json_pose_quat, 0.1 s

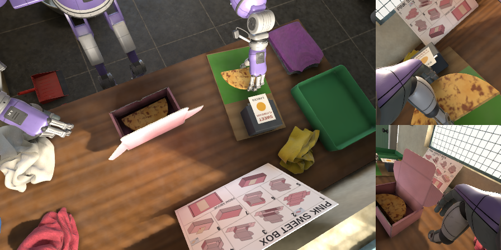R 517 -243 219, 5 31 -95, 90 40 17, 40, tips 15 19 124, 23 74 125, 6 74 125, -10 40 66. L 594 432 79, 0 0 -100, -97 23 0, 92, tips 16 8 124, 21 -98 125, 4 -99 125, -13 -96 122. Base. Camera 823 -44 843, -20 20 -96, 47 88 8
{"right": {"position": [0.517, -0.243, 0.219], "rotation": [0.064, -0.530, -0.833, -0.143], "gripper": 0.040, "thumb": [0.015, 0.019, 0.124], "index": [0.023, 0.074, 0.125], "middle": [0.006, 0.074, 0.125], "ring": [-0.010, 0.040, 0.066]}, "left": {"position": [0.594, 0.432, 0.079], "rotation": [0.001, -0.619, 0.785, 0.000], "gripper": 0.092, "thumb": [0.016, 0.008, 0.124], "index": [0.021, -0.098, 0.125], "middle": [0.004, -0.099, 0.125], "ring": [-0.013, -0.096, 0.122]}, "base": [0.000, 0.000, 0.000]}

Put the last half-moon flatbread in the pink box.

{"right": {"gripper": 0.041, "index": [0.023, 0.075, 0.125]}, "left": {"position": [0.593, 0.405, 0.122], "rotation": [0.000, -0.624, 0.782, -0.001], "gripper": 0.077, "thumb": [0.016, -0.011, 0.128], "index": [0.021, -0.087, 0.127], "middle": [0.004, -0.096, 0.126], "ring": [-0.012, -0.093, 0.122]}}
